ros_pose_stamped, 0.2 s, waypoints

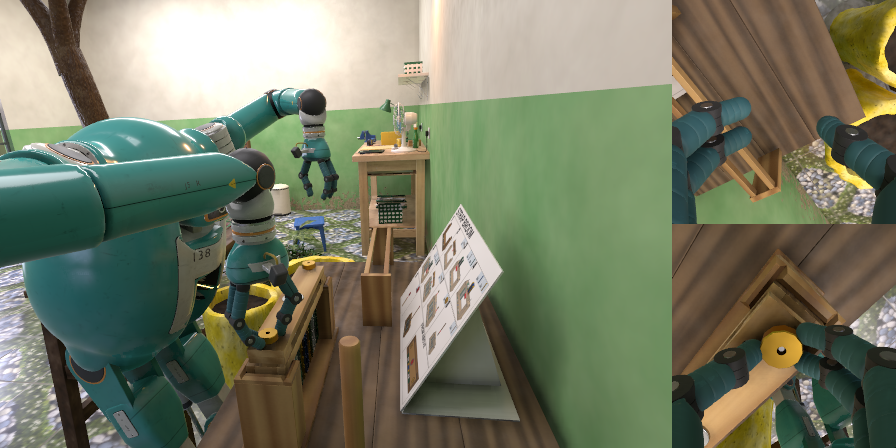R 365 -246 194, 0 0 -100, -68 -73 0, 20, tips 0 -22 145, 12 16 146, -12 14 146. L 315 297 292, 0 -1 -100, -86 51 0, 46, tips 0 32 145, 12 -31 146, -12 -31 146. Base. Camera 589 -726 504, -21 94 -28, 98 20 -6
right_pose: {position: {x: 0.3648, y: -0.2457, z: 0.1943}, orientation: {x: 0.931, y: -0.366, z: 0.000, w: 0.001}}
right_gripper: {position: 0.0205}
right_thumb: {thumb_x: 0.0000, thumb_y: -0.0223, thumb_z: 0.1448}
right_index: {index_x: 0.0115, index_y: 0.0165, index_z: 0.1460}
right_middle: {middle_x: -0.0115, middle_y: 0.0140, middle_z: 0.1464}
left_pose: {position: {x: 0.3149, y: 0.2966, z: 0.2924}, orientation: {x: 0.497, y: -0.868, z: 0.003, w: 0.001}}
left_gripper: {position: 0.0458}
left_thumb: {thumb_x: 0.0000, thumb_y: 0.0320, thumb_z: 0.1451}
left_index: {index_x: 0.0115, index_y: -0.0309, index_z: 0.1464}
left_middle: {middle_x: -0.0115, middle_y: -0.0310, middle_z: 0.1461}
base: {forward: 0.0000, left: 0.0000, turn_left: 0.000}

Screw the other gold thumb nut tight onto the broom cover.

right_pose: {position: {x: 0.3649, y: -0.2455, z: 0.1946}, orientation: {x: 0.877, y: -0.481, z: -0.001, w: 0.001}}
right_gripper: {position: 0.0064}
right_thumb: {thumb_x: 0.0000, thumb_y: -0.0099, thumb_z: 0.1408}
right_index: {index_x: 0.0115, index_y: 0.0068, index_z: 0.1429}
right_middle: {middle_x: -0.0115, middle_y: 0.0040, middle_z: 0.1427}
left_pose: {position: {x: 0.3151, y: 0.2958, z: 0.2919}, orientation: {x: 0.497, y: -0.868, z: 0.003, w: 0.001}}
left_gripper: {position: 0.0460}
left_thumb: {thumb_x: 0.0000, thumb_y: 0.0321, thumb_z: 0.1450}
left_index: {index_x: 0.0115, index_y: -0.0316, index_z: 0.1463}
left_middle: {middle_x: -0.0115, middle_y: -0.0311, middle_z: 0.1461}
base: {forward: 0.0004, left: -0.0003, turn_left: 0.000}
